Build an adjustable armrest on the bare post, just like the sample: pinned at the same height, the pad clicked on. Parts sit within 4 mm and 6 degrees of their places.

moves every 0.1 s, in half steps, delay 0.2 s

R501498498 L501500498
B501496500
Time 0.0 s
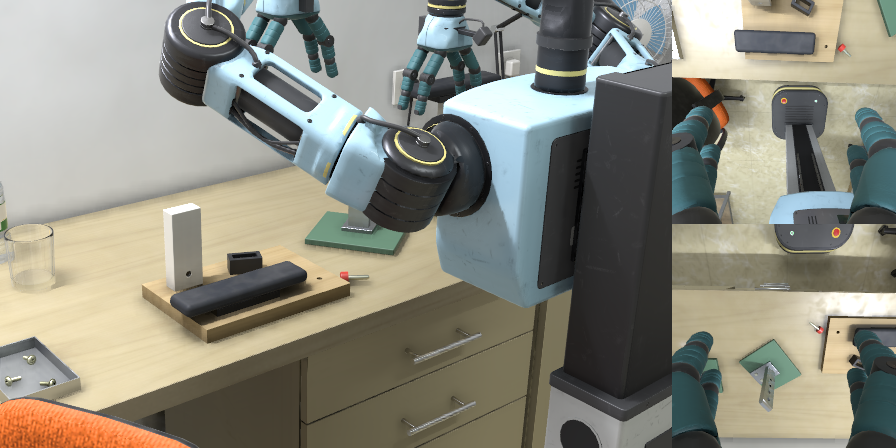C522 R547607648498600500422498437112t519434631i519566631m481566631r481434631e613585663 L487587606500600500576500565112t519566631i519434631m481434631r481566631e465566541

B505487500
B510474500
L507498507 B515462500
B518452499
B521446499
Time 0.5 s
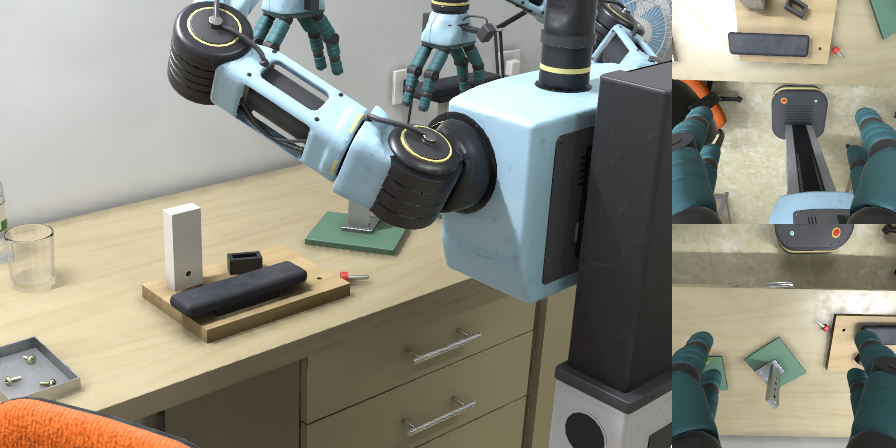C522 R550606653498600500423499437112t519434631i519566631m481566631r481434631e616585668 L490587611500600501576499565112t519566631i519434631m481434631r481566631e468566546

R504500498 B522443500
B522443500
B520446500
B518453499
B514463499
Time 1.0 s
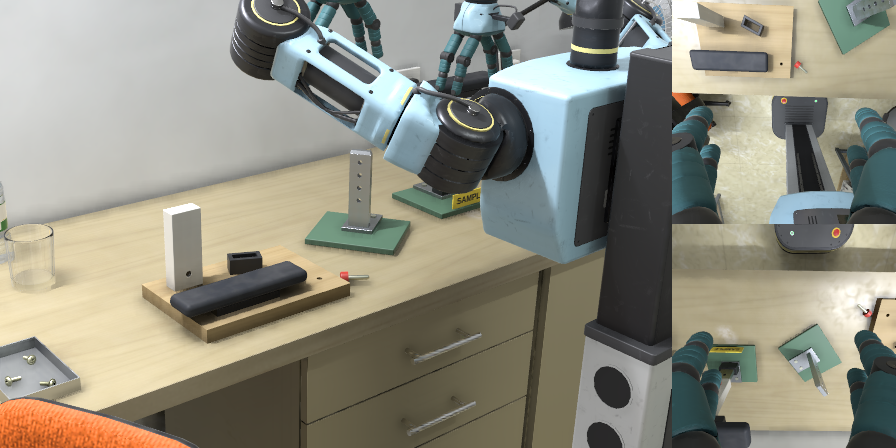C522 R567607682498600500422498437112t519434631i519566631m481566631r481434631e631585694 L506587640500600500576500565112t519566631i519434631m481434631r481566631e483566573

B510474500
B505487500
hold
hold
hold
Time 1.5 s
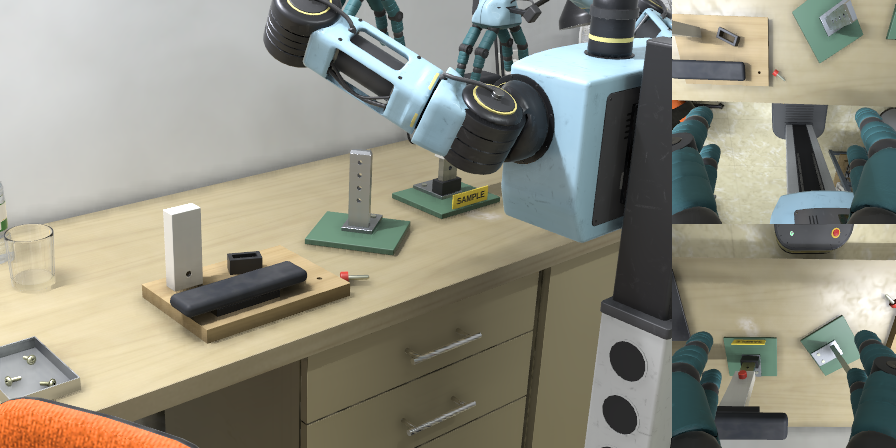C522 R575607696498600499422498437112t519434631i519566631m481566631r481434631e640585711 L514587655499600500576500565112t519566631i519434631m481434631r481566631e492566589

hold
hold
hold
hold
hold
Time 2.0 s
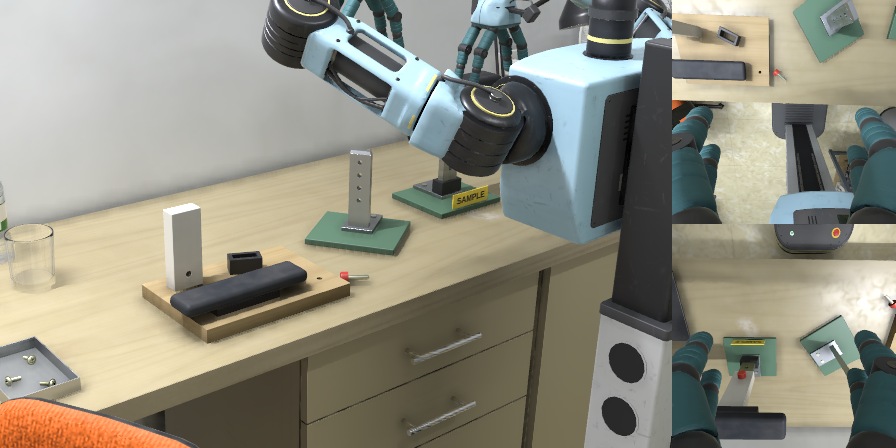C522 R575607696498600499422498437112t519434631i519566631m481566631r481434631e641585710 L514587654500600500576500565112t519566631i519434631m481434631r481566631e492566590

hold
hold
L489520498502490501500t500498500i500502500m500502500r500497500e495498482
L475544498504476501500t500488500i500512500m500512500r500488500e491494463
L454578493511452502500t500488500i500512500m500512500r500488500e479506441
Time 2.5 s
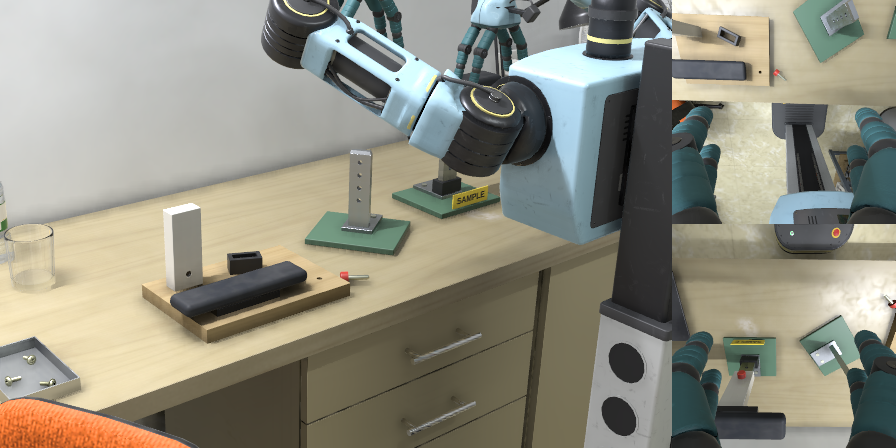C522 R574607696498600500422498437112t519434631i519566631m481566631r481434631e641585710 L514587654500600500576500565112t519566631i519434631m481434631r481566631e492566589

L436606491516428501500t500489500i500511500m500511500r500489500e470526430
L423622490521406497500t500498501i500503501m500503501r500496501
L420628490525394495500t500488501i500518501m500518501r500481501
L423626490527386492500t500498500i500504500m500504500r500496500
L426622489528384490500t500487500i500519500m500519500r500481500
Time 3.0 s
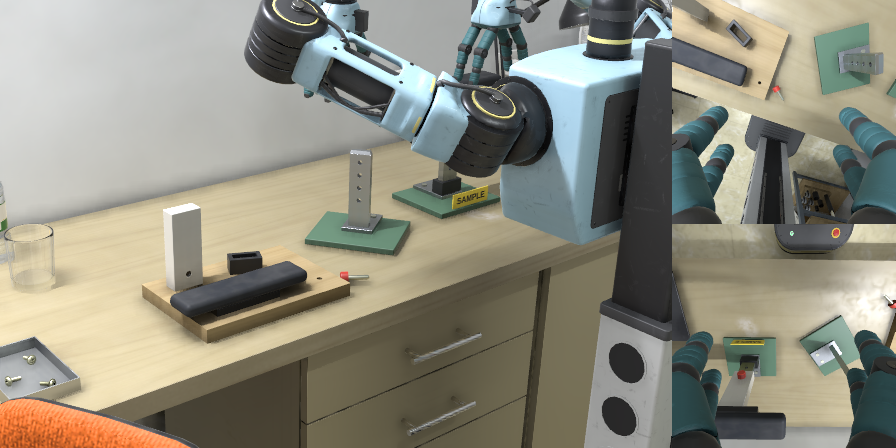C522 R574607696498600500422498437112t519434631i519566631m481566631r481434631e641585710 L503605653498600508543493590091t519553632i519447632m481447632r481553632e488569579

L428616488529384486500t500503499i500496499m500496499r500504499
L428612488529386481500i500494499m500494499r500506499
L430610490532386478500
L432610491532386473500i500495499m500495499
L435608490534388470500
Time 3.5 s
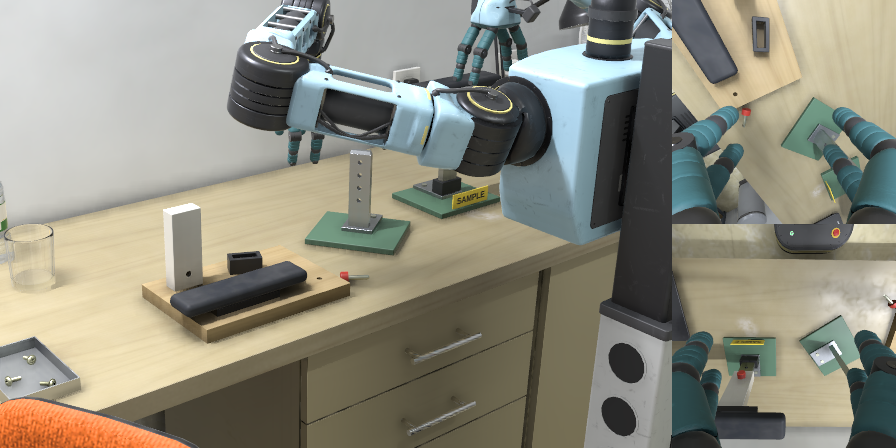C522 R574607696498600500422498437112t519434631i519566631m481566631r481434631e641585710 L488629652494597524465475590079t519549632i519453632m481453632r481546632e483581564

L436608491534388467500
L439606491534390463500
L441606492535392461500
L448600492535400458500
L455592492534410460500e504528479
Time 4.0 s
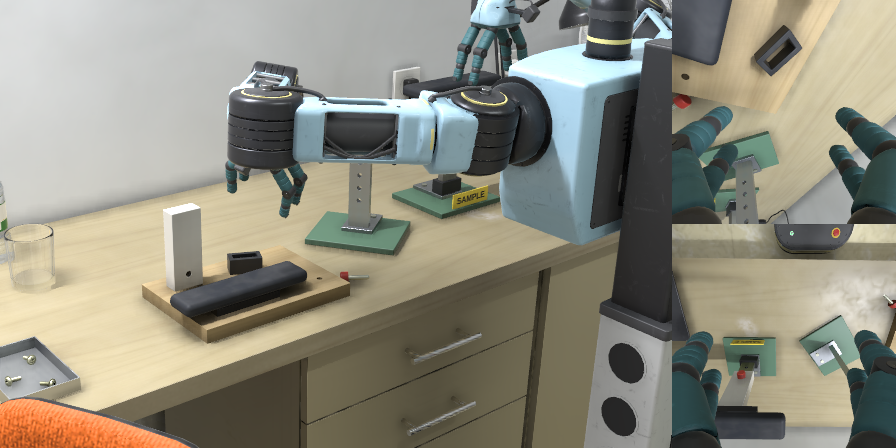C522 R574607696498600500422498437112t519434631i519566631m481566631r481434631e640585710 L474651652490591539408476532084t519550631i519450631m481450631r481550631e482592554

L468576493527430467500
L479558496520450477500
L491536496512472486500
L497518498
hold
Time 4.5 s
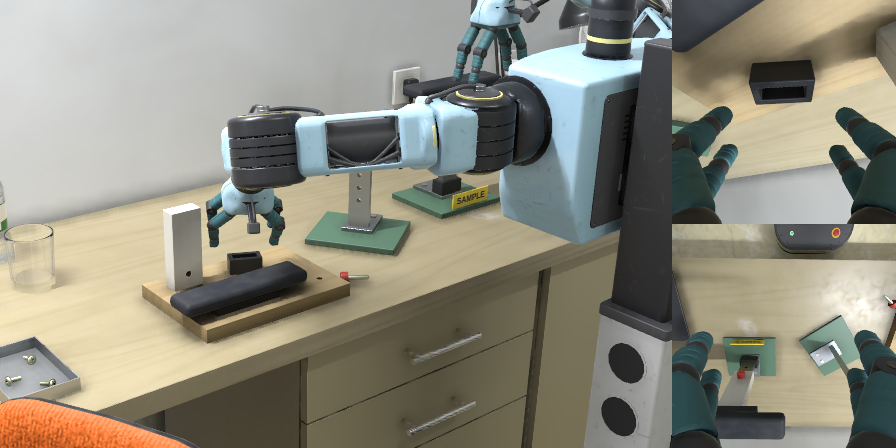C522 R574607695498600500422498437112t519434631i519566631m481566631r481434631e641585710 L467667651487586550402499478084t519550631i519450631m481450631r481550631e483598550

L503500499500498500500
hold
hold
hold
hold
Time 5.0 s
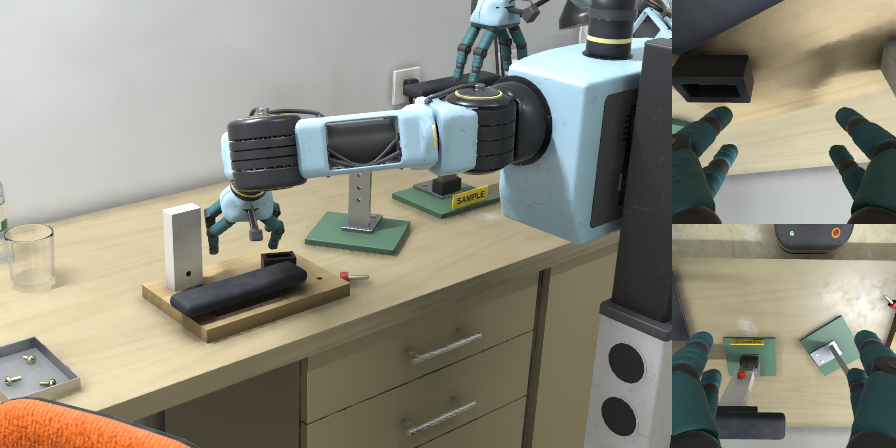C522 R574607696498600500422498437112t519434631i519566631m481566631r481434631e641585710 L466669651487585551403501474084t519550631i519450631m481450631r481550631e483598550

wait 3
L503498499
hold
hold
L520494499
L540488501
L565482500
L578482502
L569496500
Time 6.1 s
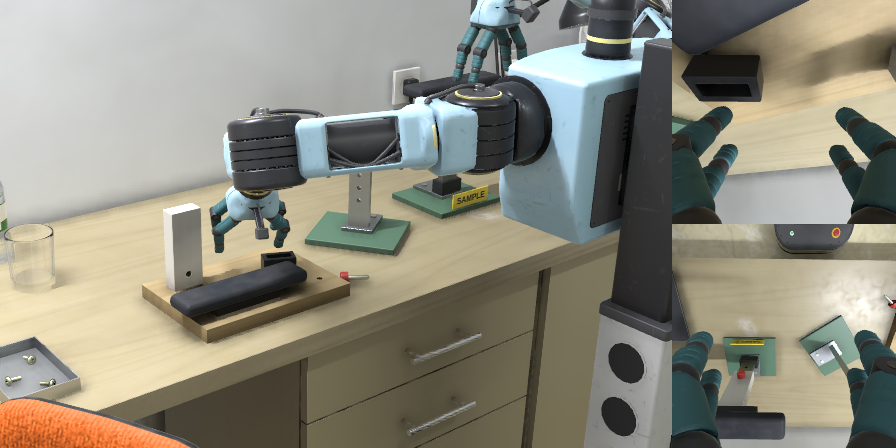C522 R574607696498600500422498437112t519434631i519566631m481566631r481434631e641585710 L470668651487585551403501474084t519550631i519450631m481450631r481550631e483598549

L550510500
L529514500
hold
hold
hold
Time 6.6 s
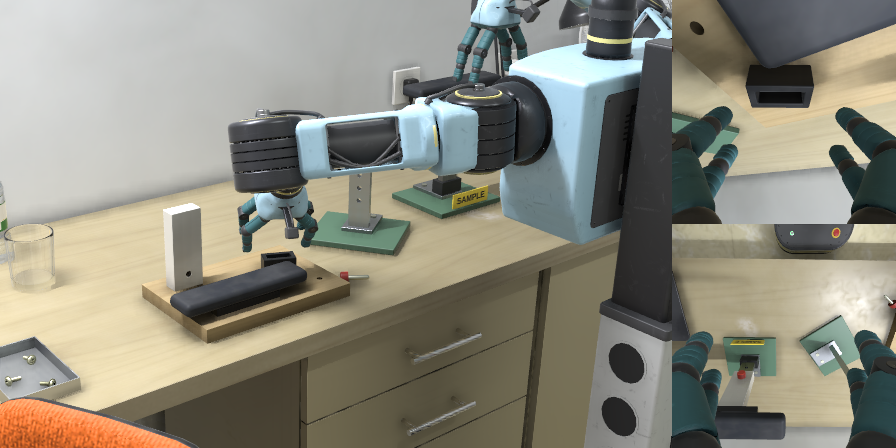C522 R574607696498600500422498437112t519434631i519566631m481566631r481434631e640585710 L480668651487585551403500474084t519550631i519450631m481450631r481550631e483599549

hold
L503514499
L502528501
L502540501
L500538500
L501528498
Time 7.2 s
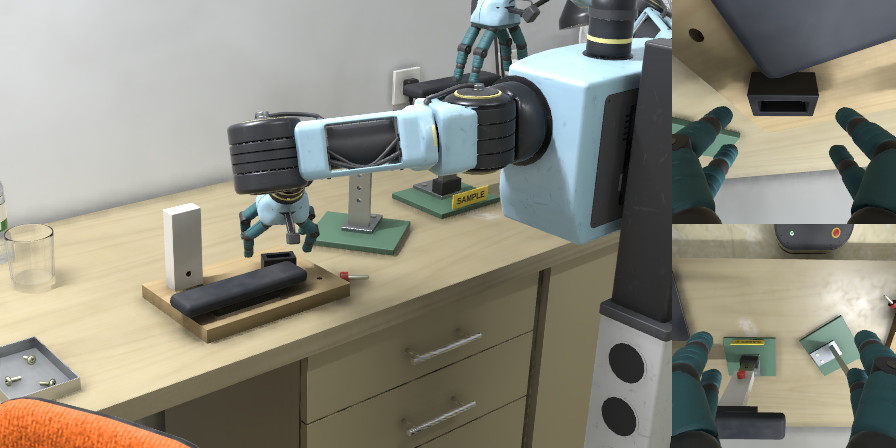C522 R574607696498600500422498437112t519434631i519566631m481566631r481434631e640585710 L481671652487585551403500474084t519550631i519450631m481450631r481550631e483600550

hold
hold
hold
hold
Lt500495500i500506500m500506500r500495500
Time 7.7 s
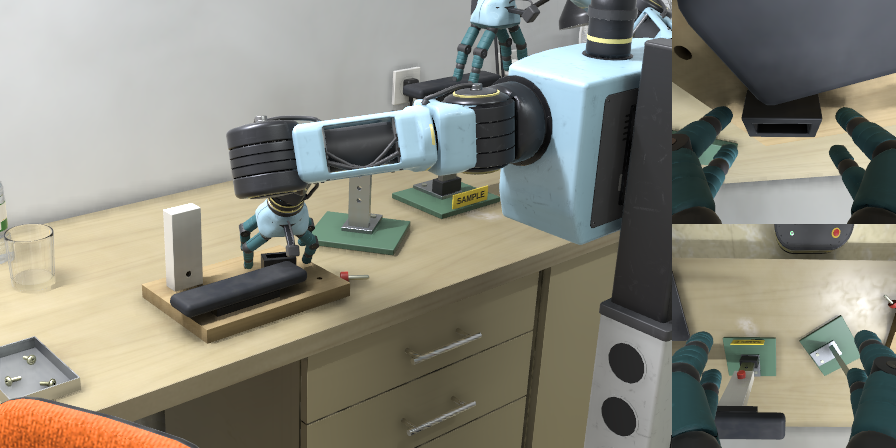C522 R574607696498600500422498437112t519434631i519566631m481566631r481434631e641585710 L481676652487585551403501474084t519550631i519450631m481450631r481550631e483601551

Lt500489500i500512500m500512500r500489500
Lt500489500r500489500
Lt500489500i500512500m500512500r500489500
Lt500489500i500511500m500511500r500489500
Lt500494499i500510499m500510499r500490499
Lt500499500i500501500m500504500r500496500
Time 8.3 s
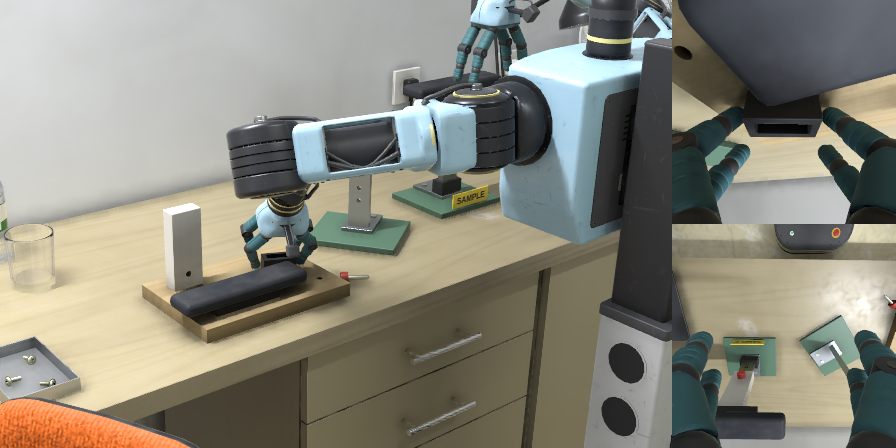C522 R574607696498600500422498437112t519434631i519566631m481566631r481434631e641585710 L481676652487585551403501474058t519537631i519463631m481463631r481538631e483601551

Lt500493498i500511498m500509498r500491498
Lt500483496i500524494m500521494r500479494
Lt500477494i500534490m500530490r500470490
L503496499t500481496i500530492m500520494r500480494
L503482502t500487498i500523495m500502500r500498500
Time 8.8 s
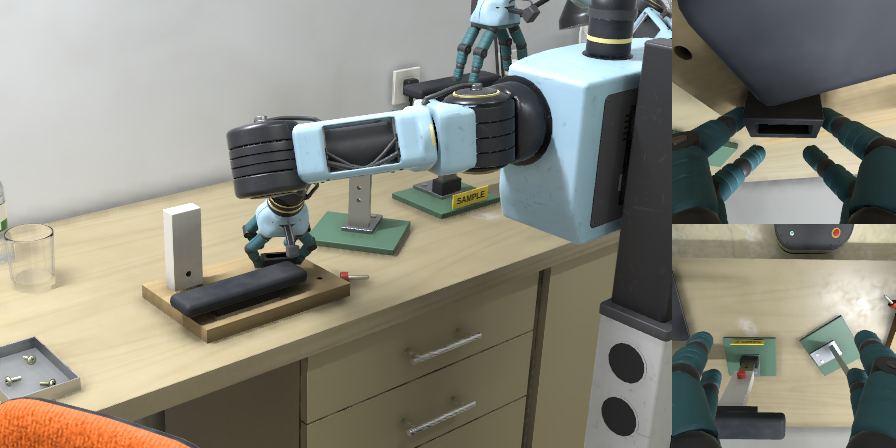C522 R574607696498600500422498437112t519434631i519566631m481566631r481434631e641585710 L481676652487585551403501474050t519532630i519466631m481480628r481520628e483601551

L507462507502504501500t500491499i500517497m500488505r500512505
L523438527502510501500t500494500i500512498m500484505r500516505e494476516
L539418550503518502500t500495500i500509499m500485504r500515504e492476533
L557406576503524502500t500496500i500506499m500488502r500512502e487470559
L569402594504528505500t500497499i500505499m500492501r500509501
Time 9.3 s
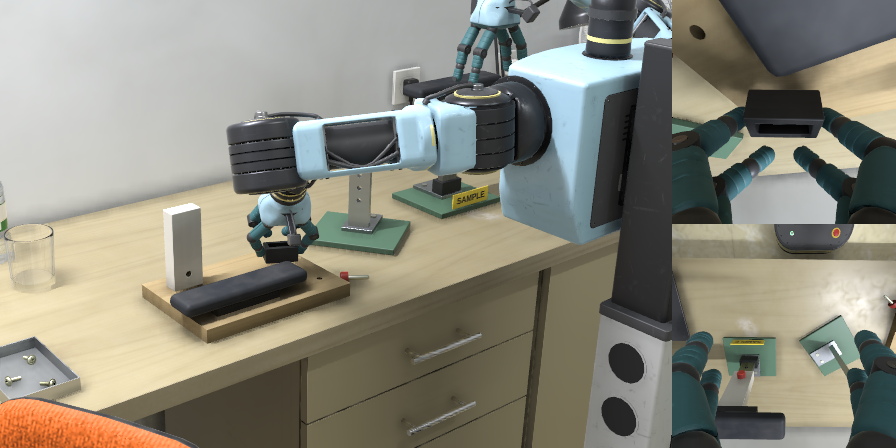C522 R574607695498600500422498437112t519434631i519566631m481566631r481434631e640585710 L482669654488585552403500477051t519534631i519466631m481482629r481519629e483600551

L578404607505530503500t500496499i500506499m500496500r500504500
L582406612505530503500t500493499i500511498m500503499r500497499
L585412614505530503500t500489499i500517497m500510498r500490498
L587416615505530503500t500487498i500520496m500512497r500487497e511470613
L588424616508532503500t500488498i500519496m500509498r500491498e521470617
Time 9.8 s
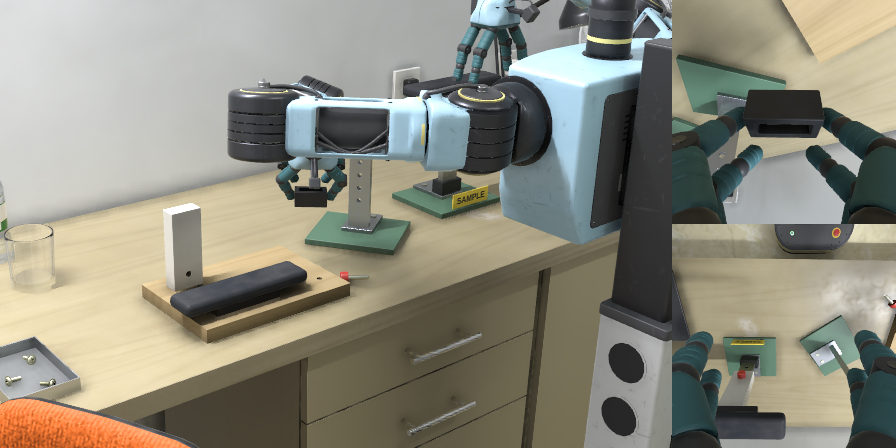C522 R574607696498600500422498437112t519434631i519566631m481566631r481434631e640585710 L496651674496583555400498496052t519533631i519466631m481474630r481527630e481594566

L588428614508532503500t500491499i500516498m500501500r500499500
L582442605508530503500t500494500i500512499m500494502r500506502
L571456593506528502500t500496499i500509499m500491502r500509502
L553480569506522502500t500496500i500506499m500490502r500510502
L532500545504516501500t500497499i500505499m500492501r500508501
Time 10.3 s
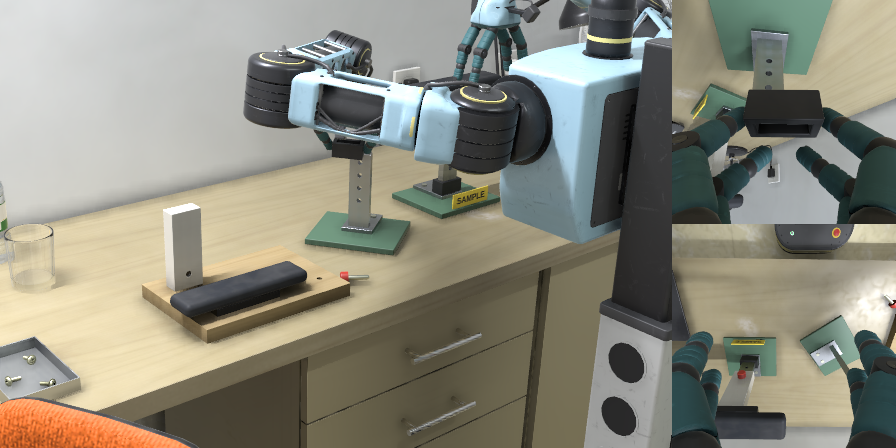C522 R574607696498600500422498437112t519434631i519566631m481566631r481434631e641585710 L513637696507582557402496517051t519533631i519466631m481481629r481520629e485589589

L516508523t500495500i500508499m500498501r500502501
Lt500492499i500513498m500505499r500495499
Lt500488498i500518497m500511498r500489498
L501500498503500499500
Lt500488498i500519496
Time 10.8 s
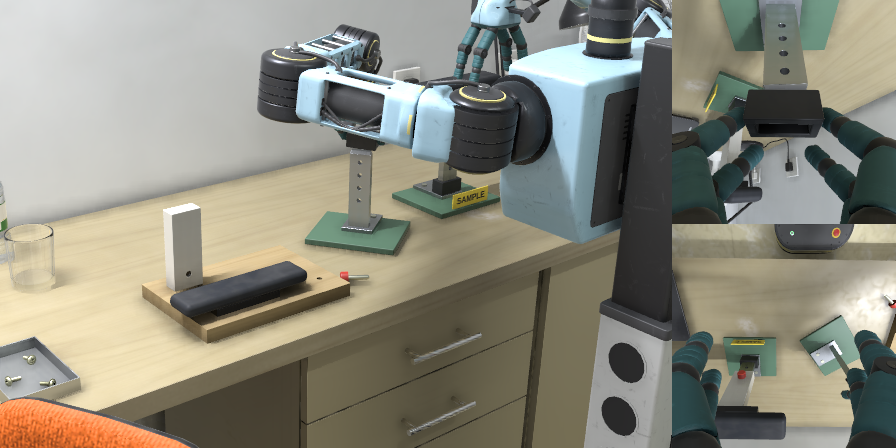C522 R574607696498600500422498437112t519434631i519566631m481566631r481434631e641585710 L519636704512580558404496526051t519533631i519466631m481475630r481525630e489590598

Lt500490499i500515498m500500501r500500501
Lt500493499i500512498m500495501r500505501
Lt500494500i500510499m500493502r500507502
Lt500495500i500508499m500493501r500507501
Lt500496500i500507499m500494501r500506501
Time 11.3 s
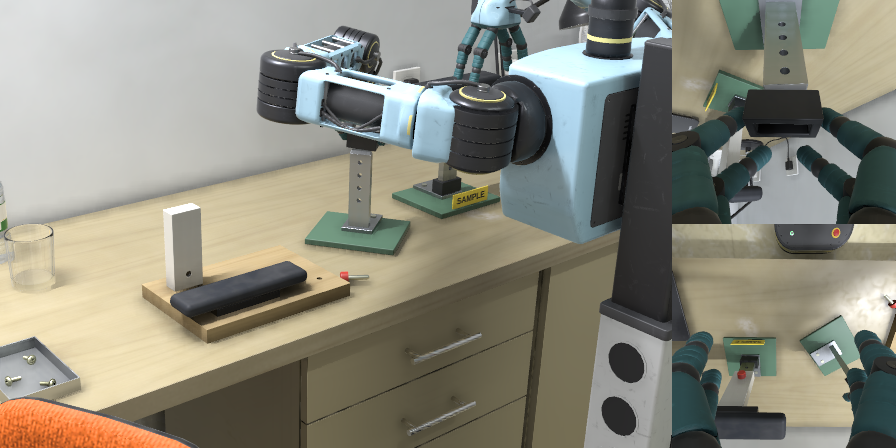C522 R574607696498600500422498437112t519434631i519566631m481566631r481434631e641585710 L519637704512580559404496526051t519533631i519466631m481480629r481520629e489590598

Lm500495501r500505501
L501498496t500494499i500509499m500499500r500501500
Lt500492499i500512498m500504499r500496499
Lt500490499i500514498m500506499r500494499
L499498497i500515498m500506499r500494499
Lt500492498i500513498m500502499r500498499
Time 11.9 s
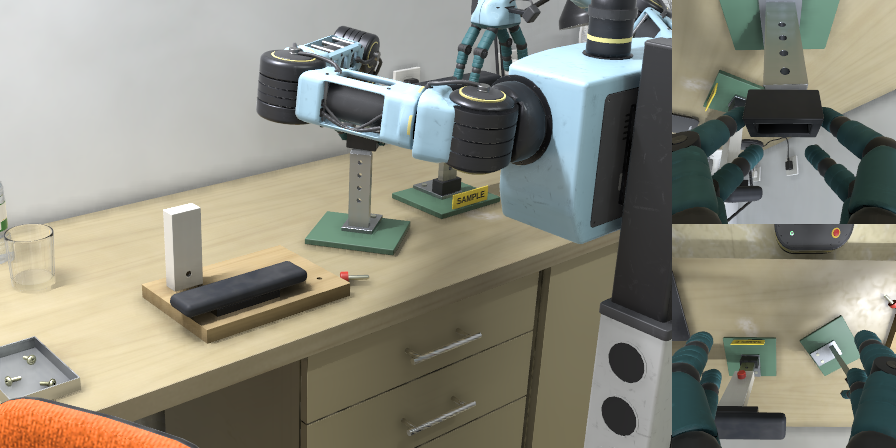C522 R574607696498600500422498437112t519434631i519566631m481566631r481434631e641585710 L519637704512580559404496526052t519533631i519465631m481474630r481526630e489590598

Lt500494499i500511499m500499500r500502500
Lt500495499i500509499m500496501r500504501
Lm500487502r500512502
hold
hold
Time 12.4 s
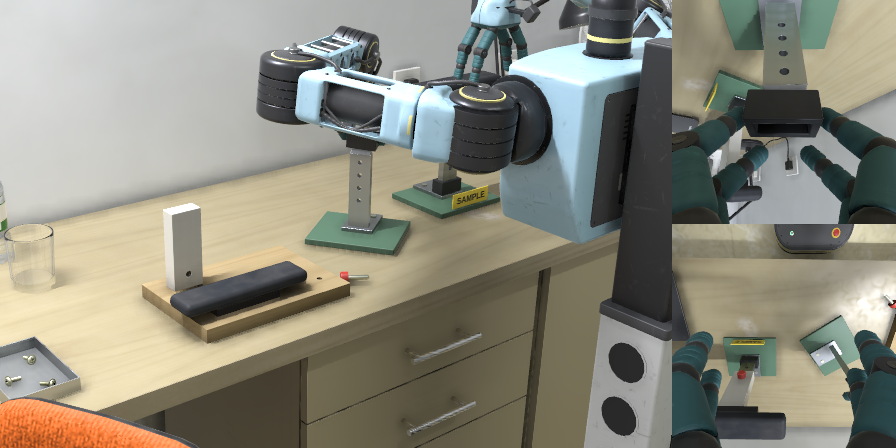C522 R574607696498600500422498437112t519434631i519566631m481566631r481434631e641585710 L519636704512580559404496526052t519533631i519465631m481478630r481523630e489590598

hold
hold
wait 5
L501506498
L501516498499502502500
L501522498
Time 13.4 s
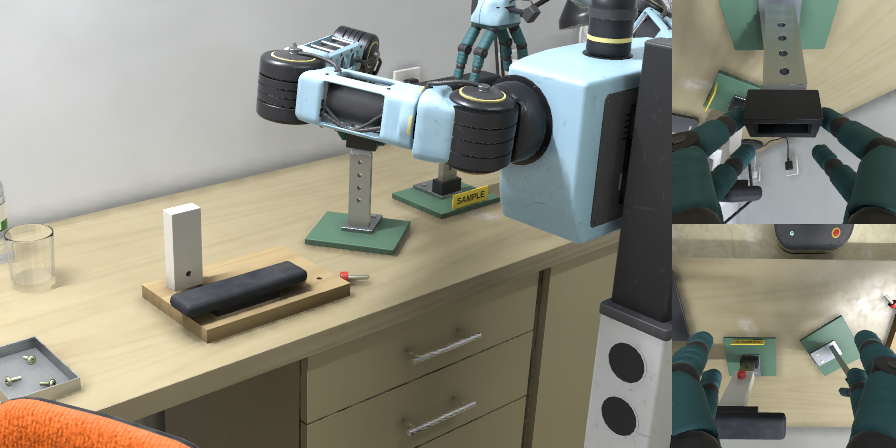C522 R574607696498600500422498437112t519434631i519566631m481566631r481434631e641585710 L519636704512580559404496526052t519533631i519465631m481466631r481534631e489590598

L501522498
L500516500
L498512503
L496508507
L495504511
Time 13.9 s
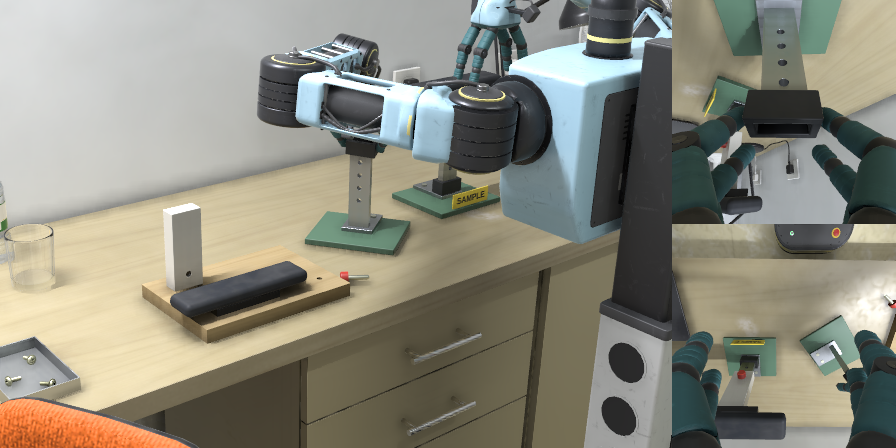C522 R574607696498600500422498437112t519434631i519566631m481566631r481434631e641585710 L519640705512580558404495527052t519533631i519465631m481466631r481534631e489591598

L494502508498500499500
L497500505494500498500
L497502501489500498500
L499506497485500497500
L501506496486500496500
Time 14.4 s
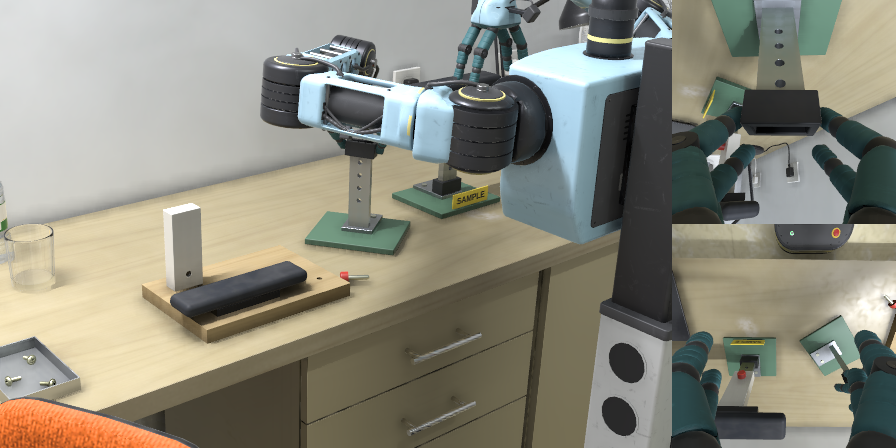C522 R574607696498600500422498437112t519434631i519566631m481566631r481434631e641585710 L518641706513581557404496527052t519532631i519464631m481466631r481534631e490592600

hold
hold
hold
L502498497
hold
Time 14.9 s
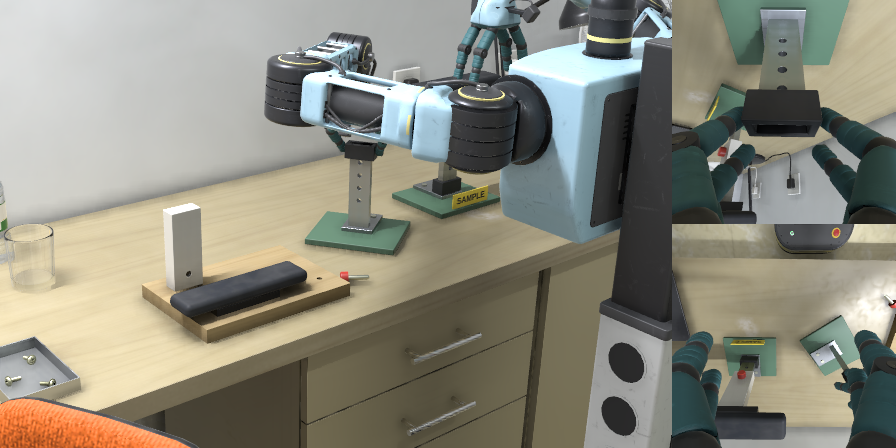C522 R574607696498600500422498437112t519434631i519566631m481566631r481434631e641585710 L518642706515585551404500527052t519532631i519464631m481466631r481534631e491592602

hold
L502520497504500498500
L501542496509500497500
L498566492522498493500
L498580489533498491500
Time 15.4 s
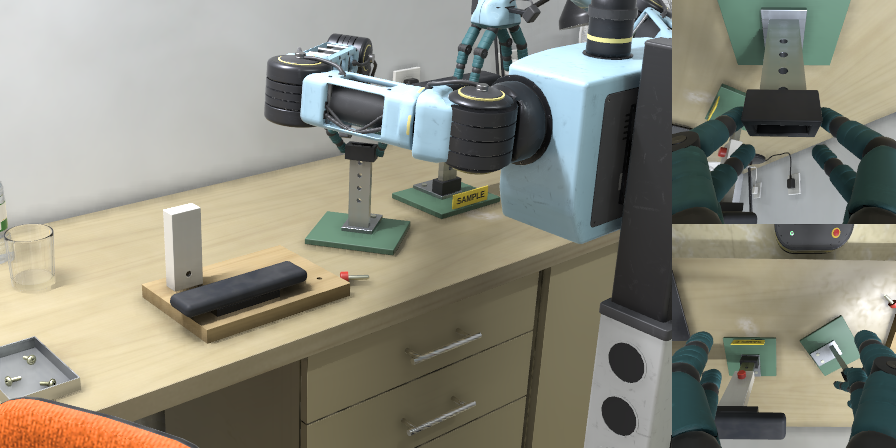C522 R575607696498600500422498437112t519434631i519566631m481566631r481434631e641585710 L518644706515584552404501527052t519532631i519465631m481466631r481534631e491592602

L499594487531500489500
L502604489522500493500
L503608492512500496500
L503604495
L501586496
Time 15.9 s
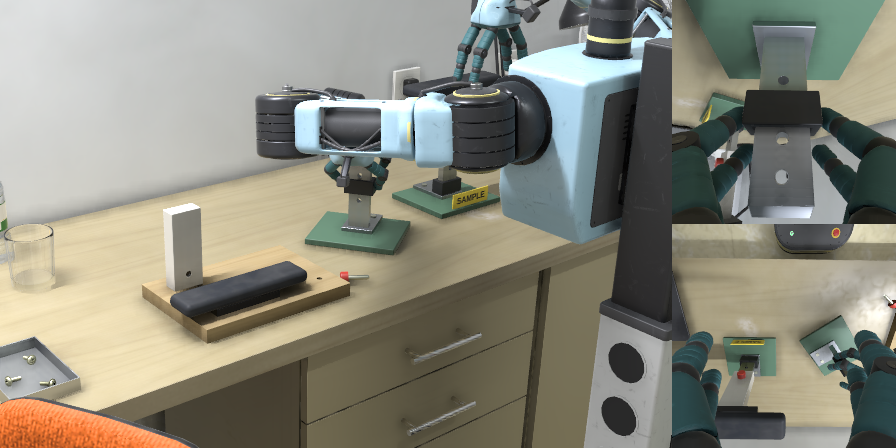C522 R574607696498600500422498437112t519434631i519566631m481566631r481434631e641585710 L518661705519574565404501527052t519533631i519465631m481466631r481534631e488603596

L502564497
L501538496
hold
L502508497
hold
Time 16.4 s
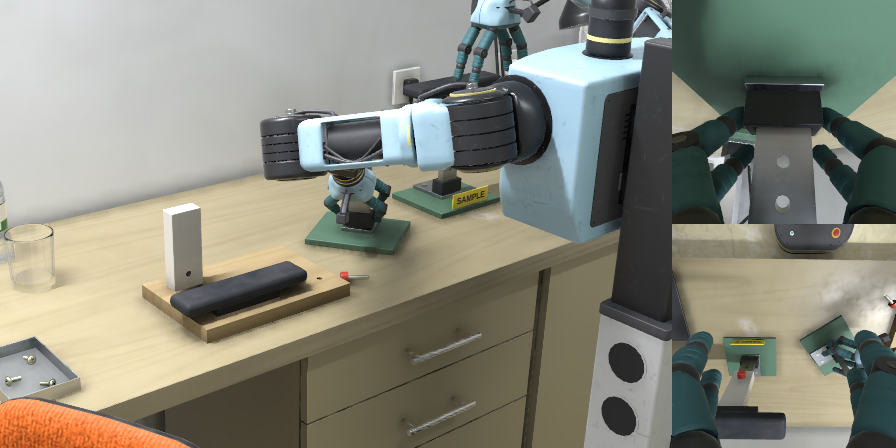C522 R574607696498600500422498437112t519434631i519566631m481566631r481434631e641585710 L518675705519573566404501527052t519533631i519465631m481466631r481534631e490612596

hold
Rt500506500i500494500m500494500r500506500 L501498496t500496500i500507500
R499502497497500501500t500512500i500488500m500488500r500512500 L499496494t500498500i500502500
R491512489489500502500t500512500e500502500 L497486486t500501500i500499500m500499500r500501500e493488493
R479526481475500505500t500511500i500489500m500489500r500511500e504504501 L492472473t500503500i500497500m500496500r500504500e484478480
R468542472457502510500t500511500i500489500m500489500r500511500e514504500 L483448450497498498500t500505500i500495500m500494500r500506500
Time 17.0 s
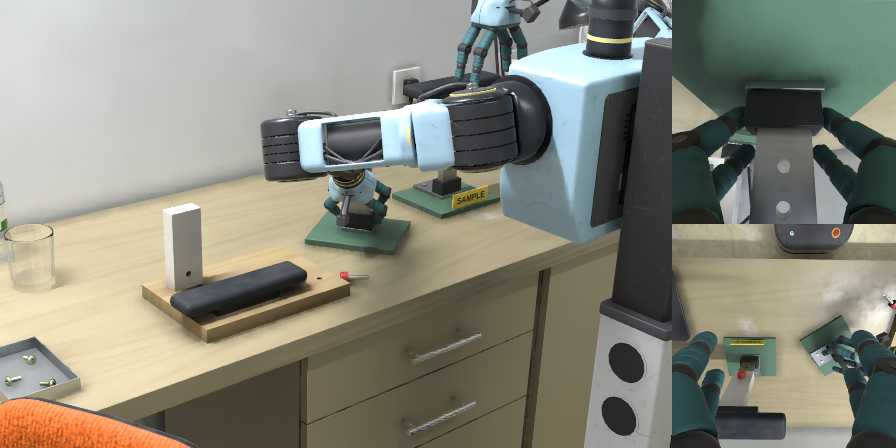C522 R574607696498600499422498437104t519440632i519561632m481561632r481439632e641585710 L518676704519573566404501527053t518534631i519465631m481466631r481534631e490612596

R462552467443508517500t500511500i500489500m500489500r500511500e526510501 L470424430492494497500t500517500i500483500m500485500r500516500
R458556465432514522500t500511500i500489500m500489500r500511500e532528502 L456412411487490494500t500514500i500487500
R458556465427522523500t500511500i500489500m500489500r500510500 L442406399481486492500
R458556465426528525500t500511500i500489500m500489500r500511500 L429410393476482489500
R459556463424532524500t500510500i500489500m500489500r500511500 L421416392472478488500
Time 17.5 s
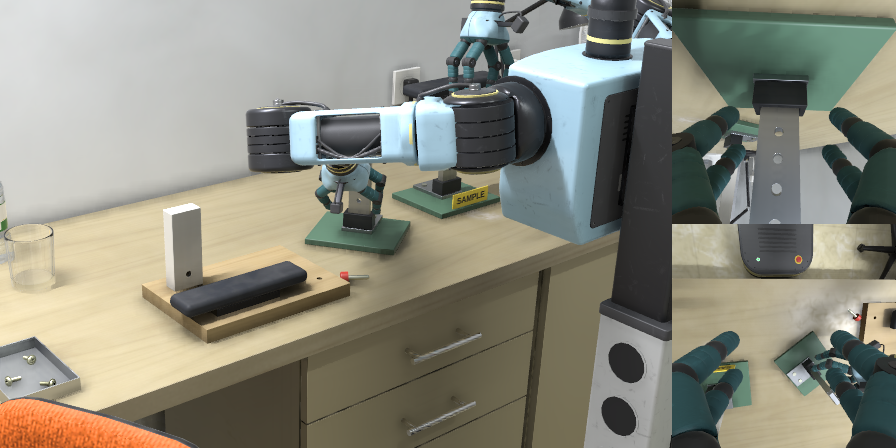C522 R568615690491595472422475443071t519458631i519544632m481544632r481456632e644586711 L514666695518574564403503524079t518548632i519453632m481455631r481546632e485605587

R461556465425538522500t500505500i500495500m500495500r500510500 L413422392467476488500
R463556466426542521500t500503499i500495499m500495499r500505499 L408430393464472488500m500499500
R464556464426548518500t500503499r500503499 L402436391464470488500
R464558464428554515500t500507498i500491498m500491498r500507498 L397442391463466490500
R462558463428558510500t500501500i500497500m500497500r500503500 L393446393462464492500e505466453
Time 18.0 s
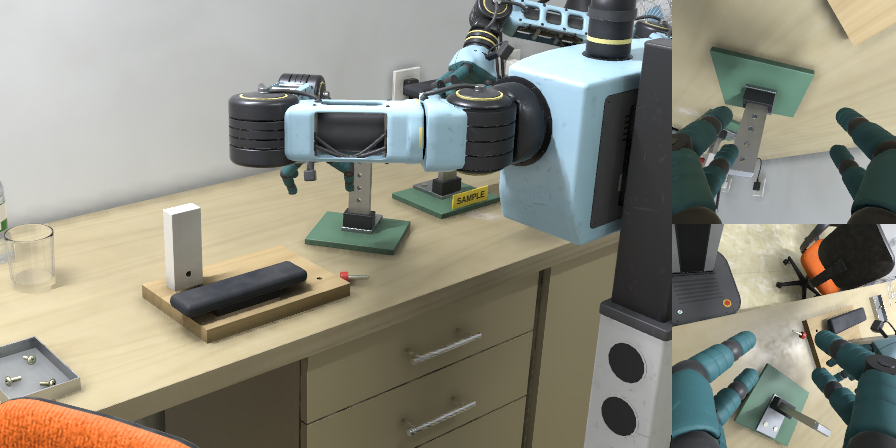C522 R559625682467567434420443482047t519470631i519533631m481533631r481469632e651599710 L497650674514584552401513507084t518550631i519450631m481451631r481550631e481596568

R461560462430562504500i500499500m500499500r500500501 L391450394459462492500e505468467
R460562459432568498500t500497501i500502501m500502501r500498501 L387456396459460492500
R458564458435572490500 L384462396458458494500
R454566453440576479500 L381472397458454498500
R452566449443576470500e502518494 L380484399458452501500
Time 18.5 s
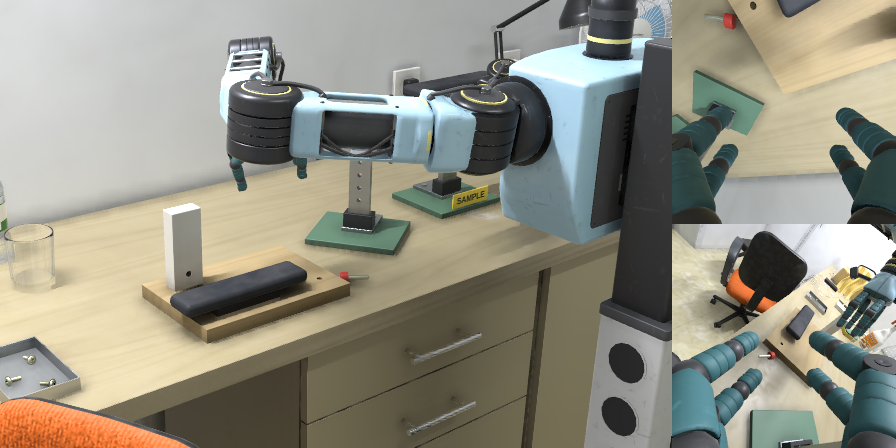C522 R549635674436530429428444541040t519472631i519528631m481528631r481472631e659612707 L476640652509594533404517478084t518550631i519450631m481450631r481550631e482591557

R448564444453576459500e463474519 L386504405459452504500
R447564443464572450500 L398524415461454505500
R449566447482562437500e367398544 L427538437469464506500
R453570452497552428500e335380535 L456544461479476506500
R459572456513540422500e312370512 L480534479488488504500e500506507
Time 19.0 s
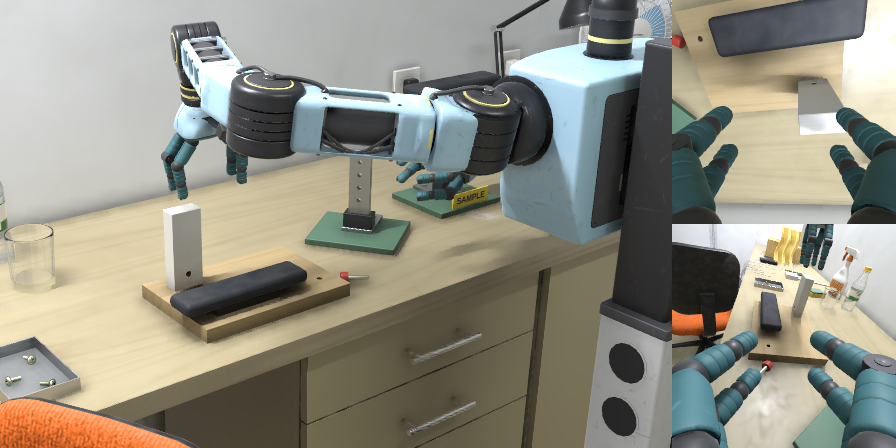C522 R537647664412524459454480586042t519471631i519529631m481529631r481471631e657613707 L452638633503600509416508446084t518550631i519450631m481450631r481550631e482589558

R463570461523530419500e306380481 L494518491493494503500
R464562464528524418500e309394455
R466556465530520419500e322420435 L501500498
R467548463525518418500e335436416
R467544463520518420500e350460405
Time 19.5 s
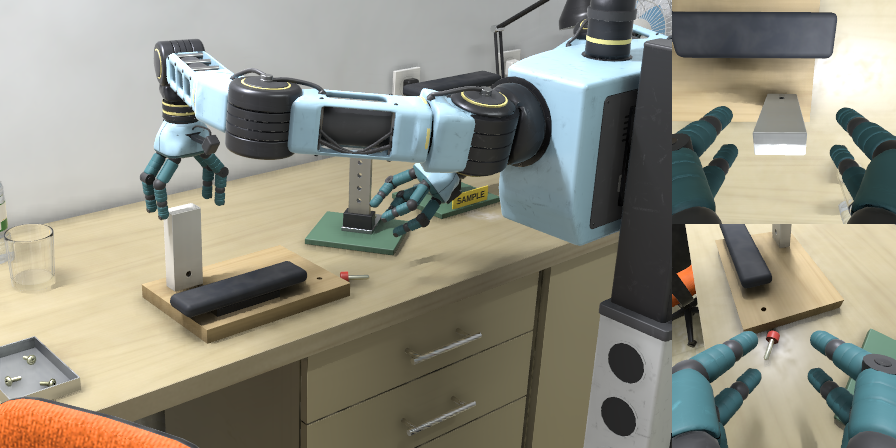C522 R526662657426565485475494597042t519471631i519529631m481529631r481471631e623593709 L446645628501600499422500437084t518550631i519450631m481450631r481550631e482590559

R470540466512522421500
R473536465505524424500
R481532471499526432500
R488528475494524443500
R494524484494520458500
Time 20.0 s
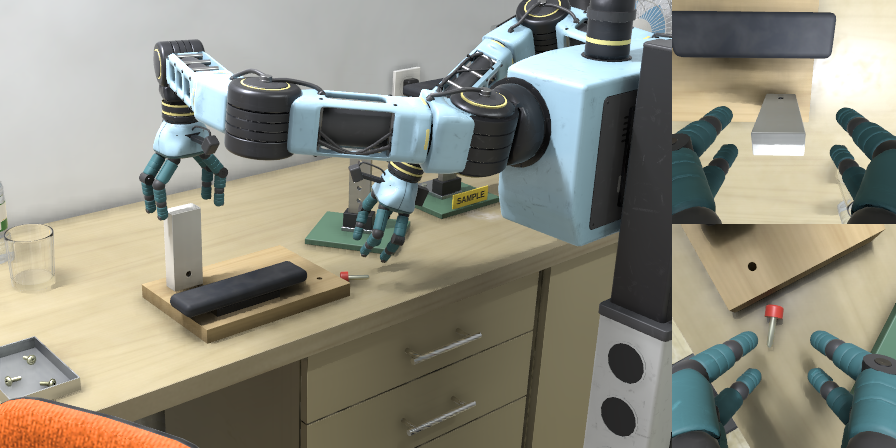C522 R519673652470595503484492598042t519471631i519529631m481529631r481471631e594586692 L446645627501600499422500437084t518550631i519450631m481450631r481550631e482590559

R497520491494516472500
R499514494498510484500
hold
hold
hold
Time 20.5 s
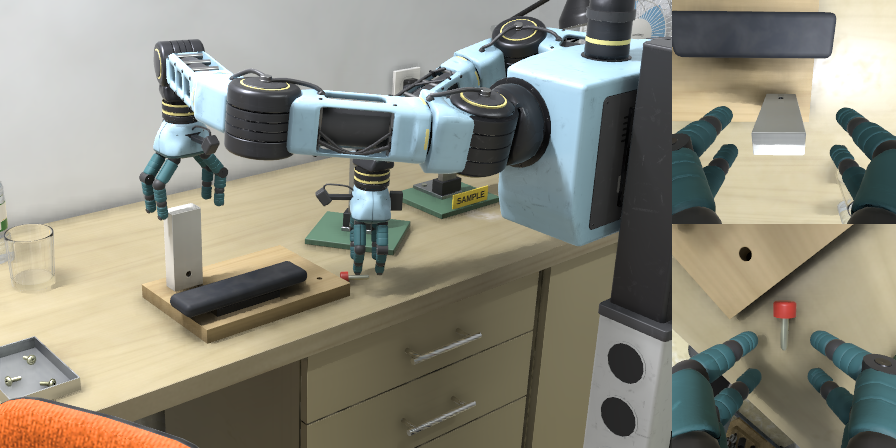C522 R518678649500600502496498600042t519471631i519529631m481529631r481471631e584594681 L446645628501600499422500437084t518550631i519450631m481450631r481550631e482590559

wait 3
R504498501 L504498501
L506498502
hold
R504498501
hold
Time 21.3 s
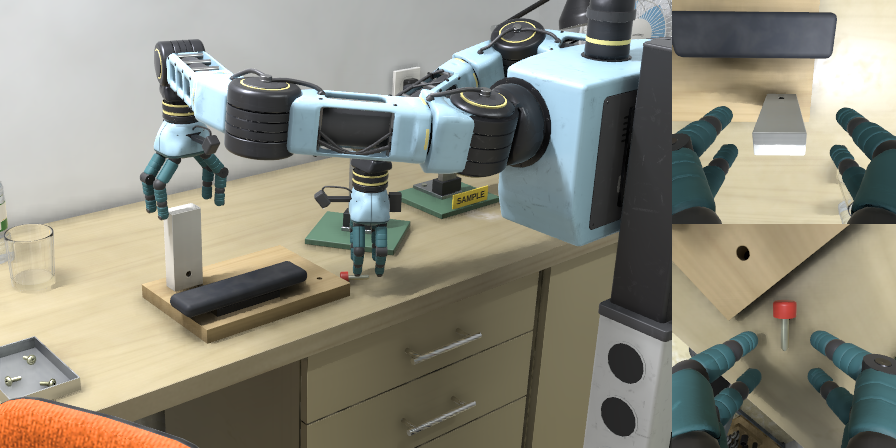C522 R518679649501600502497498600042t519471631i519529631m481529631r481471631e583595681 L446645628501600499422500437084t518550631i519450631m481450631r481550631e482590559

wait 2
R503514499 L504512501
R503528499498500499500 L504528501
R504538501 L506540502
R504536501 L506540502
R504526501 L507530500
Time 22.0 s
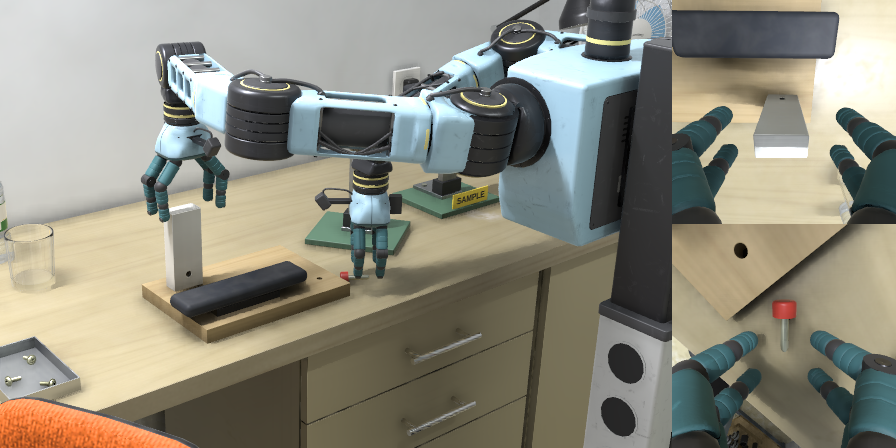C522 R518681649501600502497498600042t519471631i519529631m481529631r481471631e583596680 L447646628501600499422500437084t518550631i519450631m481450631r481550631e482590560

hold
hold
L503500499
hold
hold
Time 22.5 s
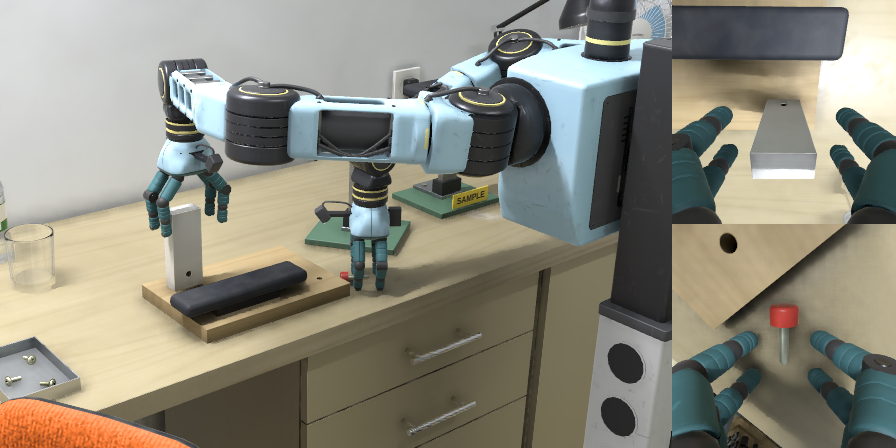C522 R518685649502600502497498600042t519471631i519529631m481529631r481471631e583599680 L447652628501600499422500437084t518550631i519450631m481450631r481550631e482592559

Rt500505500i500495500m500495500r500505500
hold
Rt500505500i500495500m500495500r500505500
Rt500505500i500494500m500495500r500505500
Rt500505500i500495500m500495500r500505500
R503498499500502500500t500505500i500495500m500495500r500505500
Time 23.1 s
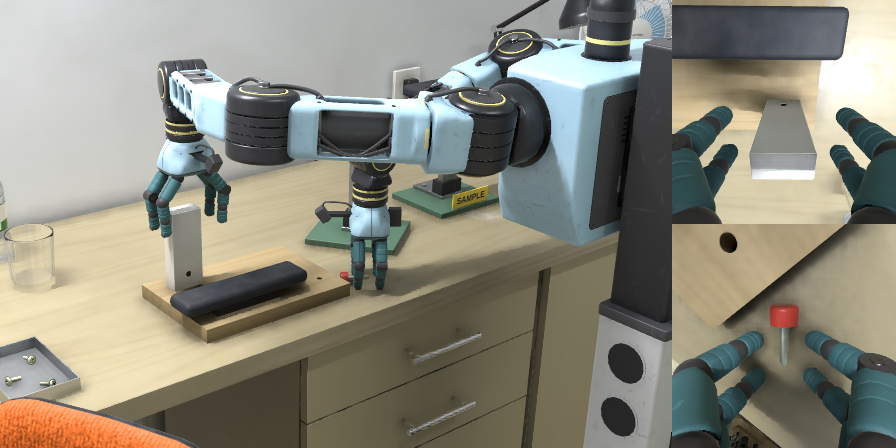C522 R519686649502600502497498600032t519476631i519525631m481525631r481476631e583599680 L447652628501600499422500437084t518550631i519450631m481450631r481550631e482592560

Rt500505500i500495500m500495500r500505500
Rt500505500i500495500m500495500r500505500
Rt500505500i500495500m500495500r500505500
Rt500505500i500495500m500495500r500505500
Rt500505500i500495500m500495500r500505500
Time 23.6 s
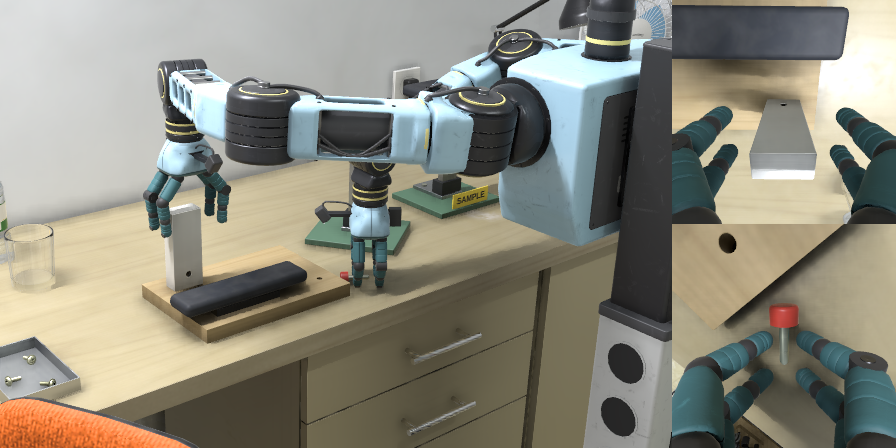C522 R519685649502600502498498600017t519484631i519517631m481518631r481483631e583599680 L447652628501600499422500437084t518550631i519450631m481450631r481550631e482592560

Rt500504500i500495500m500495500r500505500
Rt500502499i500496498m500496498r500504498
Rt500507497i500488495m500489495r500511495
R504500501t500511495i500483492m500484492r500516492
R515500510m500485493r500515493
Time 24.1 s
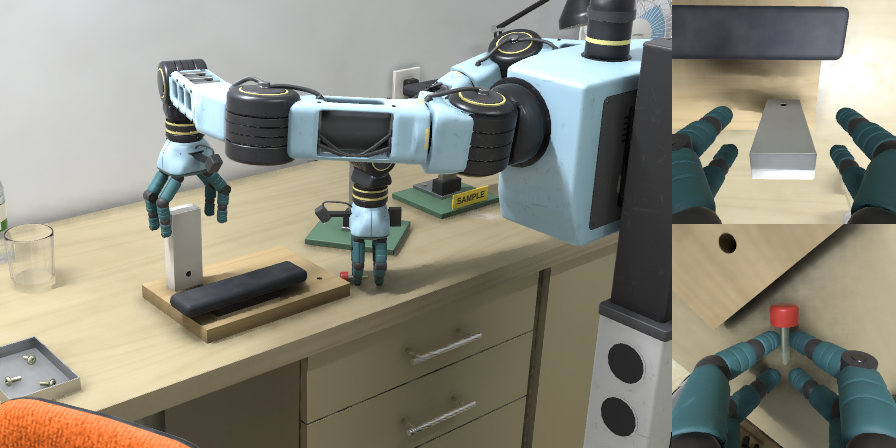C522 R519685649502600502498498600005t519490631i519511631m481511630r481490630e583599680 L447652628501600499422500437084t518550631i519450631m481450631r481550631e482592560

R527500520t500511495e514488522
R538498530t500510496m500489495r500511495e522480532
R544498534
R544498532t500509496m500490495r500510495
R539500528500500500500i500486494
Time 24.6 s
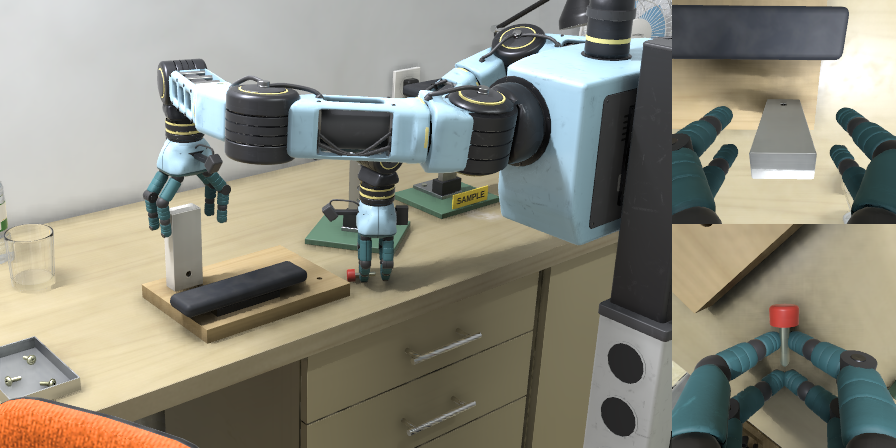C522 R522686652501600502498498600002t519491630i519510630m481506628r481495628e585597683 L447652628501600499422500437084t518550631i519450631m481450631r481550631e482592560

R528500519t500508497i500487495m500491496r500509496
R517498511i500488495
Rm500492497r500508497
Rt500507497i500488495
Ri500489495m500493497r500507497
